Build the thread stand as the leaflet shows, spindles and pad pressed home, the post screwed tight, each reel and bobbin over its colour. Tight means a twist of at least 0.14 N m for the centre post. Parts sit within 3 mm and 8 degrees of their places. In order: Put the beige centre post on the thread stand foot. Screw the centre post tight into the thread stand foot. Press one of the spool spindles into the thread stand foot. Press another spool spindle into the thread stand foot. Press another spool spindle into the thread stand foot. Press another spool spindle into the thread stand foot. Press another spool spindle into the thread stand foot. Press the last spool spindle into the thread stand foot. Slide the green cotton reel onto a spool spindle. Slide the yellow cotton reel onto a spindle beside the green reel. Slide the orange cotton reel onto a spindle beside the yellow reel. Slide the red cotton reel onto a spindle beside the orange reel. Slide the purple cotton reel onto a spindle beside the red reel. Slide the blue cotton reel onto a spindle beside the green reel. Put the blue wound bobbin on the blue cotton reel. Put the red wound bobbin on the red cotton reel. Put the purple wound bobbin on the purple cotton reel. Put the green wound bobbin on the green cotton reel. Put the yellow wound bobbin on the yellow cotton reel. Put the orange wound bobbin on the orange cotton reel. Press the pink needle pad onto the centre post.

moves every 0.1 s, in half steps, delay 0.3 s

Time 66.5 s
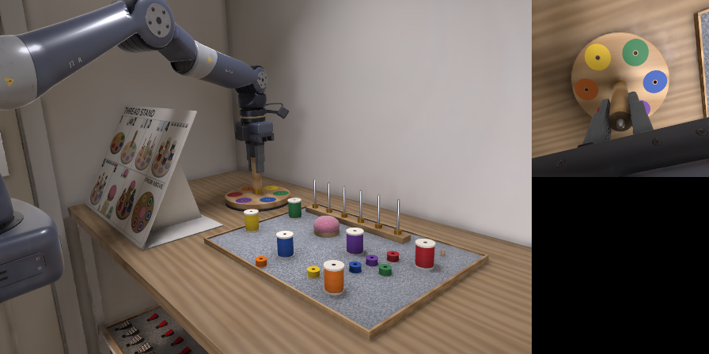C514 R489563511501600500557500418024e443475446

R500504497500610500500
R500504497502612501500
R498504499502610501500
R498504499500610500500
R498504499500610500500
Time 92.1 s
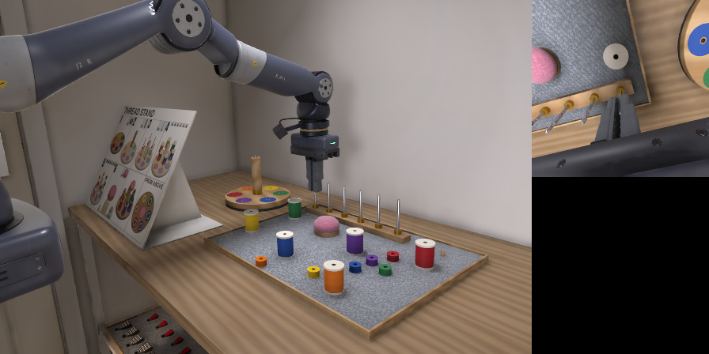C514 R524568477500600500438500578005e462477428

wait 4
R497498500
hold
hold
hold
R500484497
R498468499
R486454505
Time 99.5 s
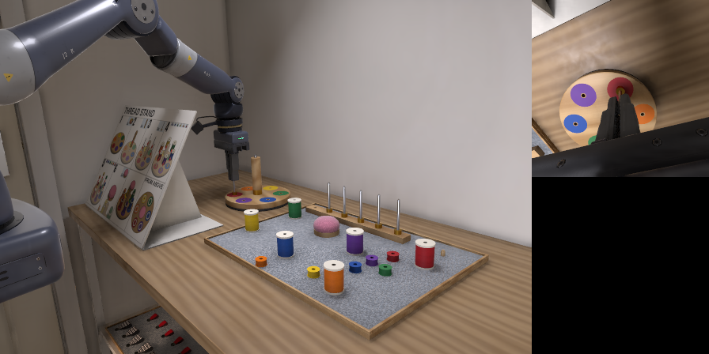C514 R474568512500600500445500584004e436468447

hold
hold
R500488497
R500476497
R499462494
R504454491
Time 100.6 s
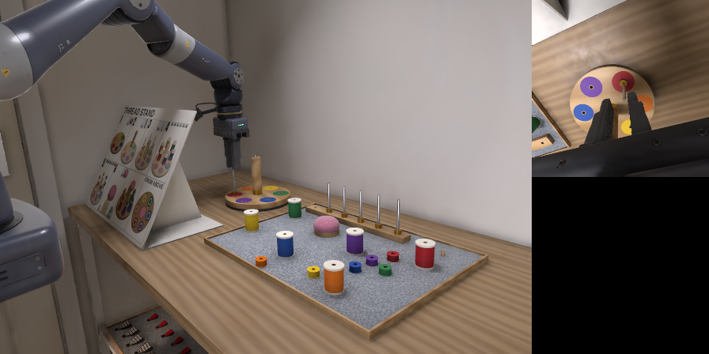C514 R475559509501600500445500584022e436462444

R569494436505496494500
R572498439504496495500
R574498440504496495500
R576500444503498492500
R578500448503498492500
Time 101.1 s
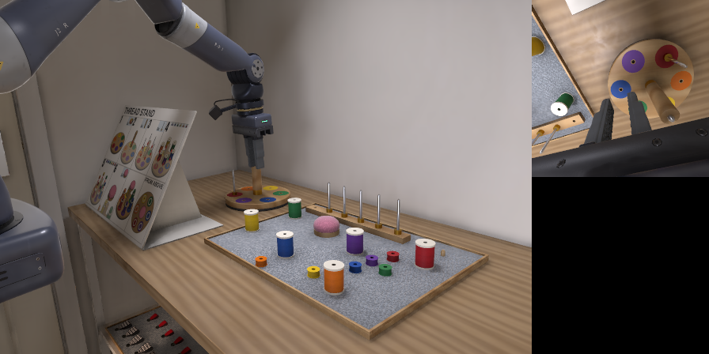C514 R492556492506600505443500582022e442454434

R576504449505496494500
R580506452505496494500
R578504458505496494500
R571508463504496495500
R561516470502498497500
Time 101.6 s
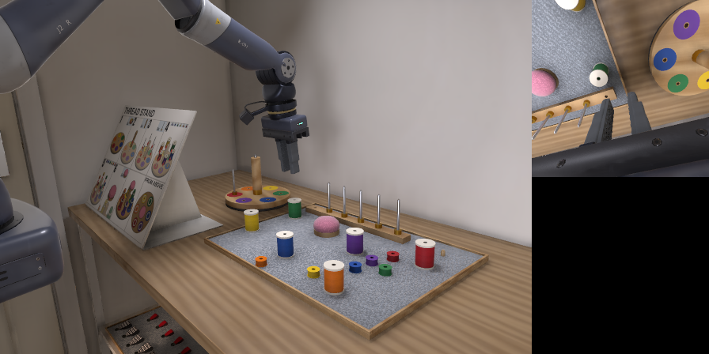C514 R513556478511599508440500580022e452454425

R547524480502500497500
R528532488
R510536497
R501532498
R498520499
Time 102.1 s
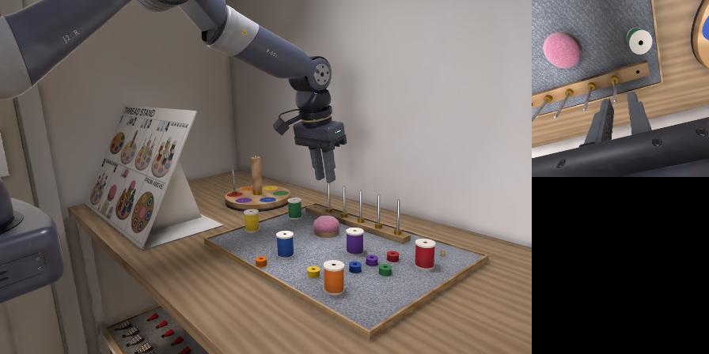C514 R530560469514598512438500579022e461462420

R497510498
R498504499
hold
hold
R498496499500500500478
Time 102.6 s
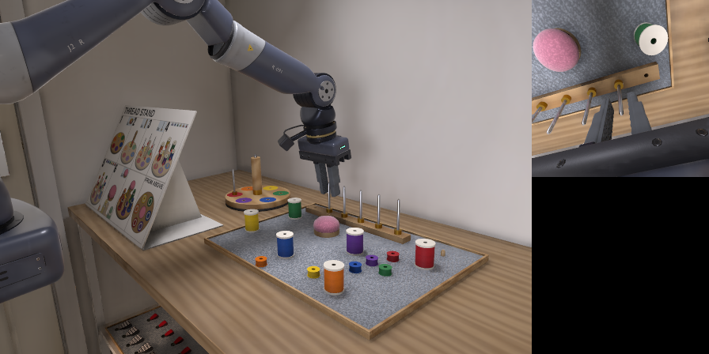C514 R532568468515598512438500579022e463466421

hold
hold
hold
hold
hold
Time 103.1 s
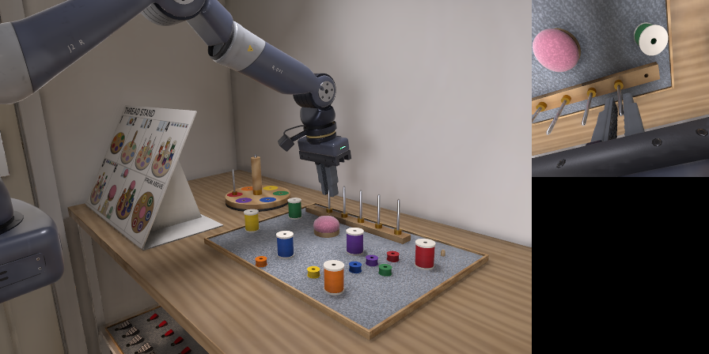C514 R532568469515598512438500579007e463466421

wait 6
R498492499
R498482499
R498470499
R497460500
R495444506
R492432514
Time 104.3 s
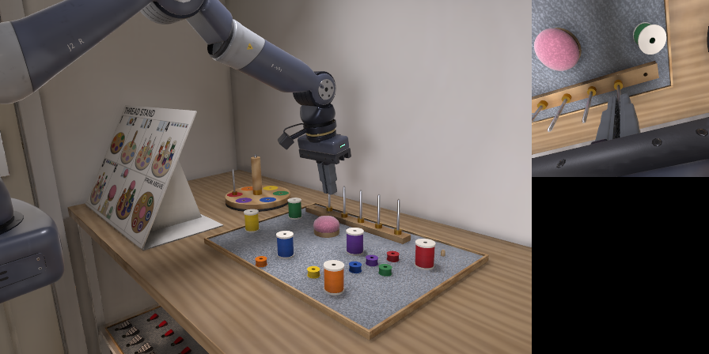C514 R532567469515598512438500579004e462465421

R486428527
R479426539
R469432549
R463440555
R456450560
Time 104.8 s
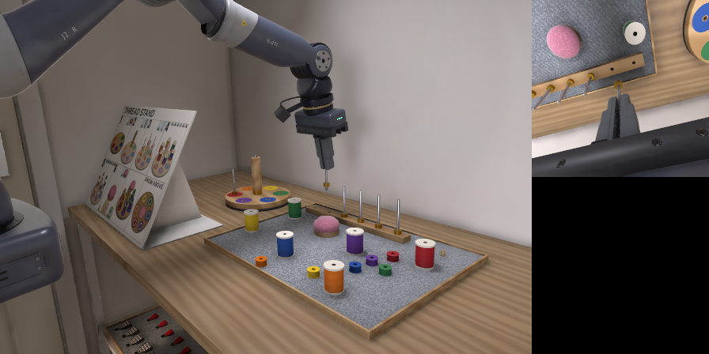C514 R530551472515598512438500579004e459458421

R453456565
R450466565
R446472567
R443482568
R442488566
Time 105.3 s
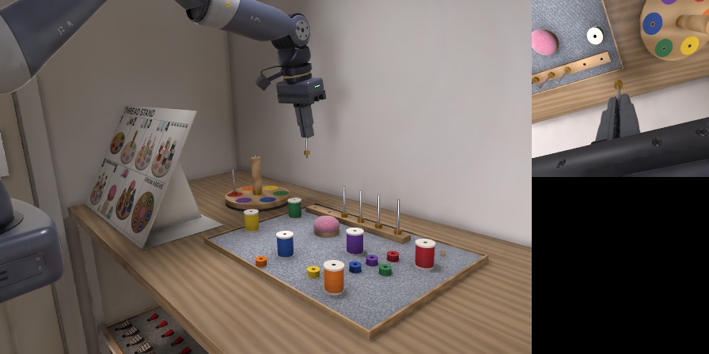C514 R521537486515598512438500579004e451455426

R440498563
R437508563
R437520560
R437530553
R440542548
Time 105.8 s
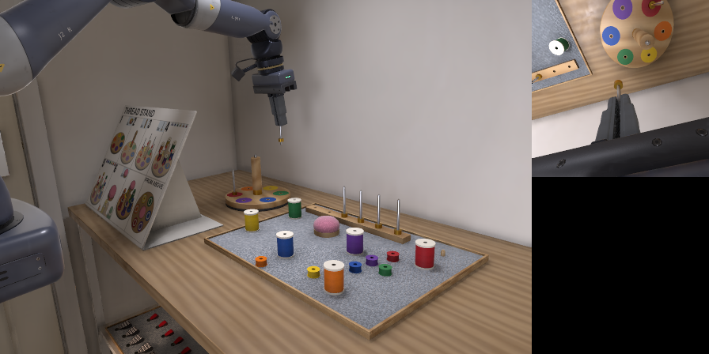C514 R505532506515598511438500579004e444457435

R444556543
R455564531
R463566520
R475562511
R485556507
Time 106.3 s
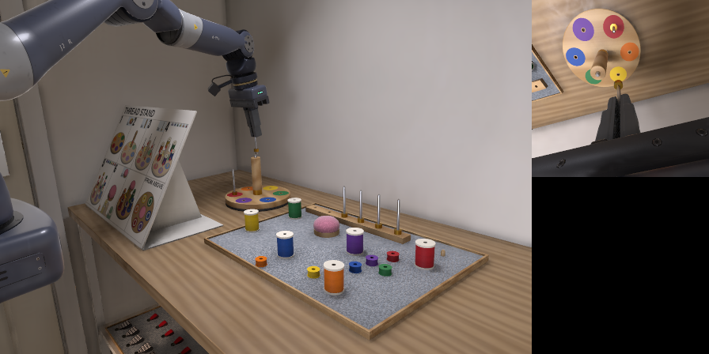C514 R489542521515598511438500579004e437464445

R493548503
R497540500
R500532497
R500522497
R500510497
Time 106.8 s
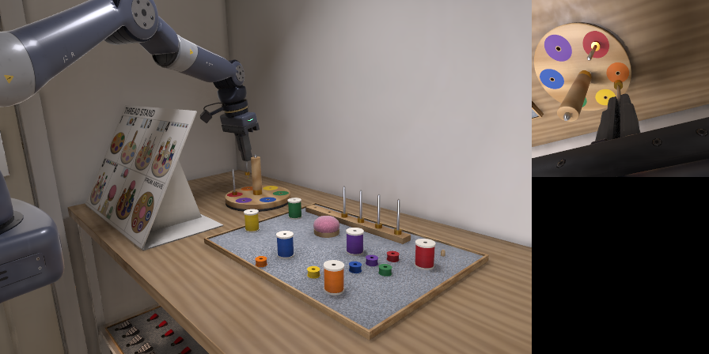C514 R483559525515598512438500579004e435471449

R500502497
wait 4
R502496497
hold
hold
hold
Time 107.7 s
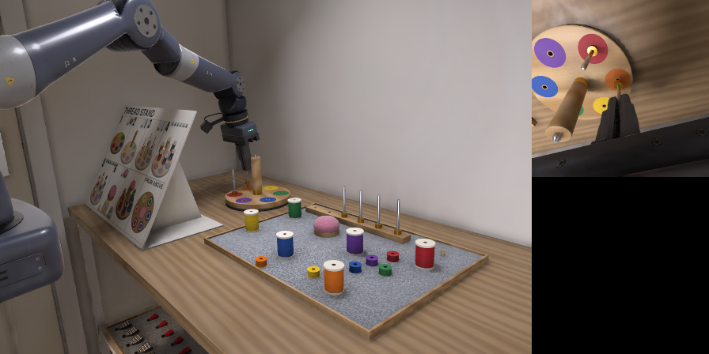C514 R483564525515598512438500579004e436474450

R500500497
R500502500
R500504500
R500504497
R500504497
R501504498
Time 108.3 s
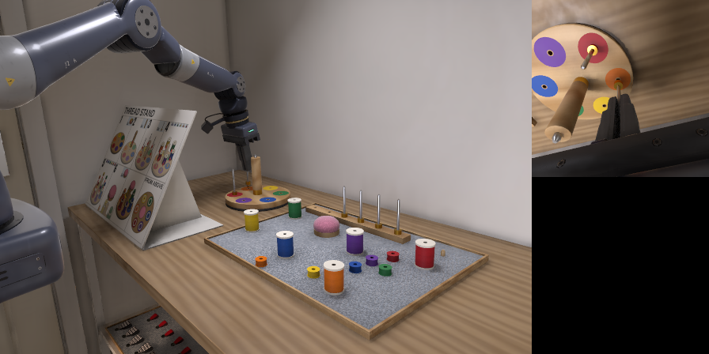C514 R483565525515598512438500579004e436475450

R501506498
R500506497
R498508496
R500508497
R500508497
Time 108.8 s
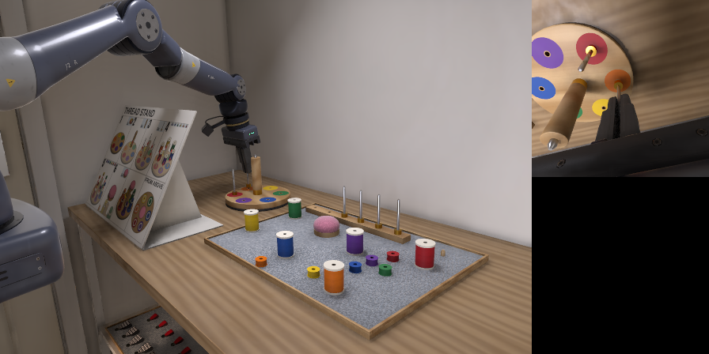C514 R483566525515598512438500579004e436476450

R500508497
R500510497
R501514498
hold
hold
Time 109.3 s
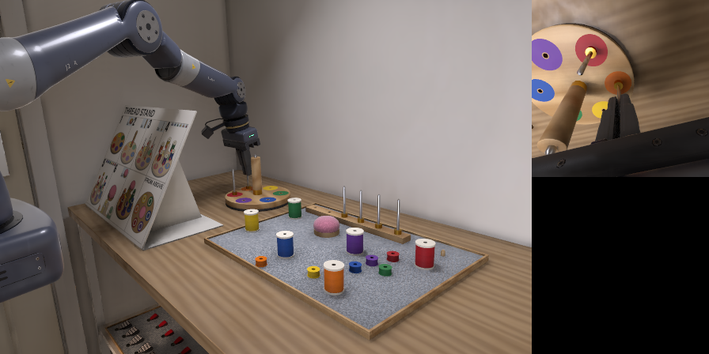C514 R483568525515598512438500579004e436477451

R500510497
R500506497
R500502497
R500498497
R500496497
hold
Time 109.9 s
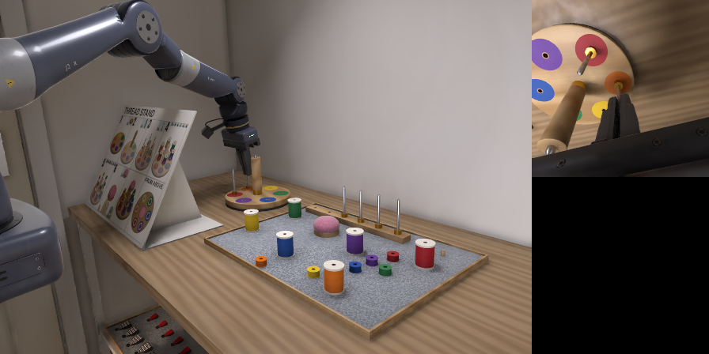C514 R483568525515598512438500579004e436477451

hold
R500498497
R500500497500502500518
hold
R500500497500500500500
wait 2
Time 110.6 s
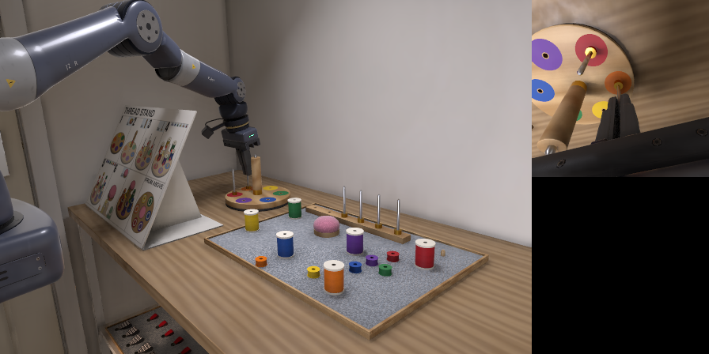C514 R483568525515598512439500579004e436476451

hold
R500486497
R500472497
R501458498
R502448497
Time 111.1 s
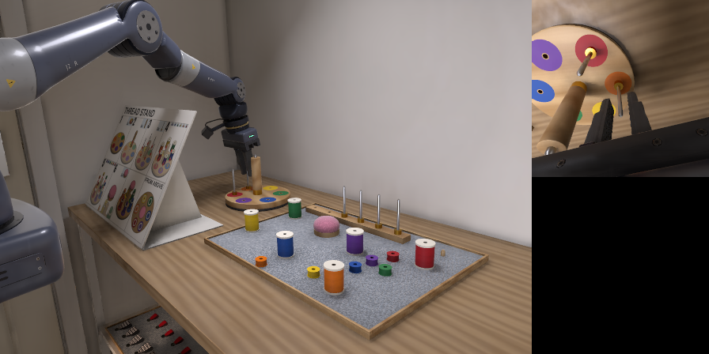C514 R483568525515598512439500579022e436477451

R514438488
R528436476501500498500
R545444461
R561454450502502497500
R568470441502502497500
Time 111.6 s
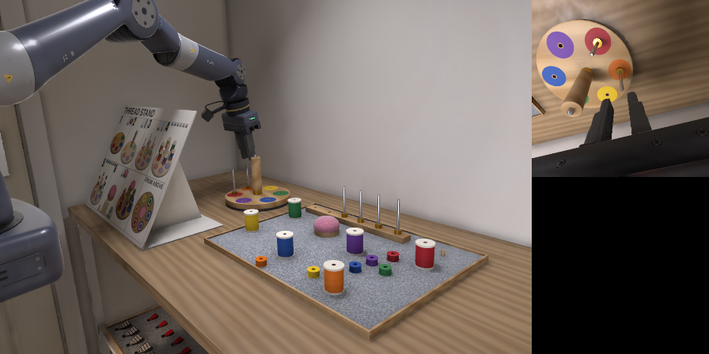C514 R485555524515598512439500579022e436470448

R569480436502500497500
R567490432502500497500
R568494431502502497500
R563500430502502497500
R562504429502502497500
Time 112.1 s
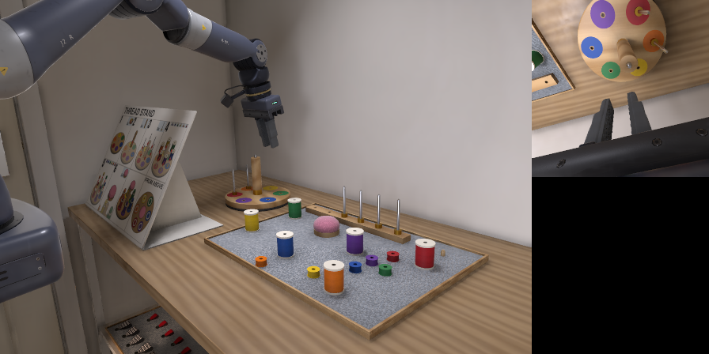C514 R502546510518597514439500579022e442461439

R560508427502502497500
R560510425
R557512425502500497500
R554516426502500497500
R551518426502502497500
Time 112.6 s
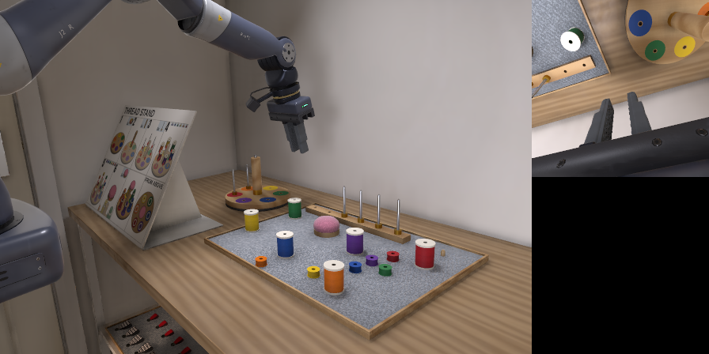C514 R517547493521597516440500580022e450456429

R550522425502502497500
R546526427502502497500
R539530432
R530534445500500497500
R519540460501500496500
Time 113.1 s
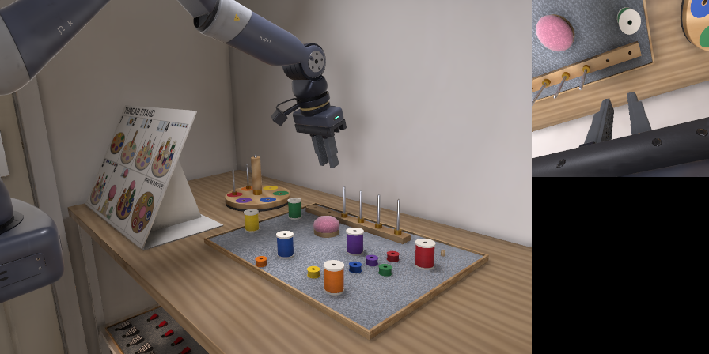C514 R532552473523596518441500581022e457455419

R506542478
R501540491
R500532497
R498522499
R498510499
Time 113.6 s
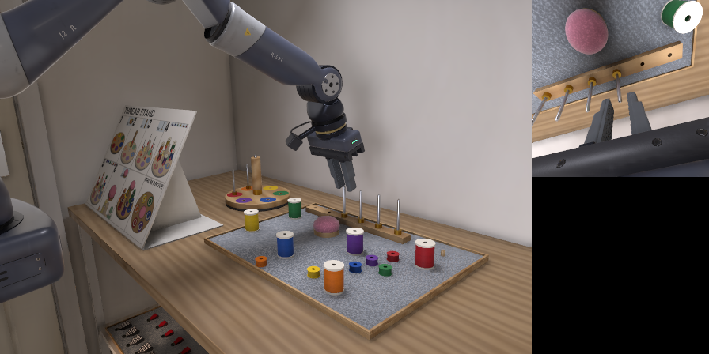C514 R539563460526595518441500581022e463459414

hold
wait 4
R497498500
hold
hold
hold
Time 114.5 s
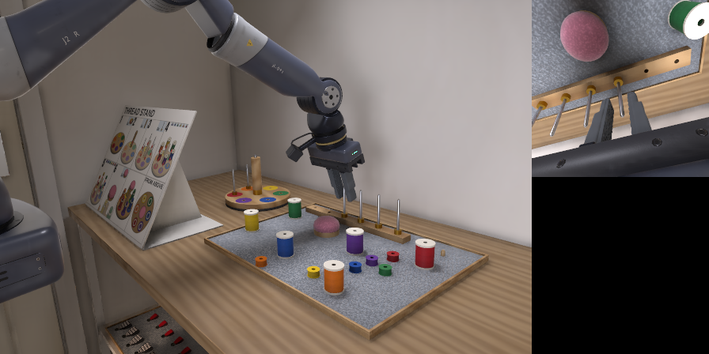C514 R539568460526595518441501581022e464462415

R498500499500500500478
hold
hold
hold
hold
hold
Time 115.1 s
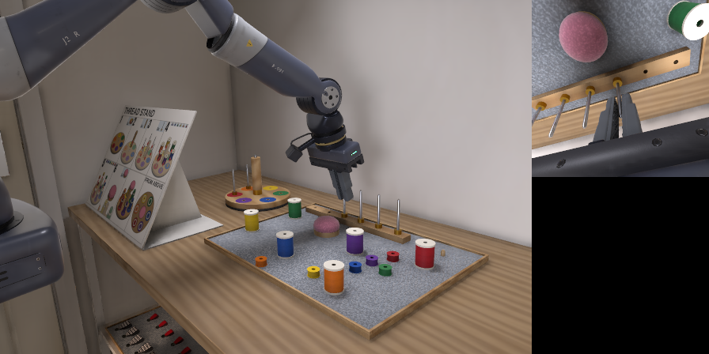C514 R539568460526595518441501581005e464462415

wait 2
R500490497
R498482499
R496472502
R494464508
R483466527500496500500
R468474548500492500500
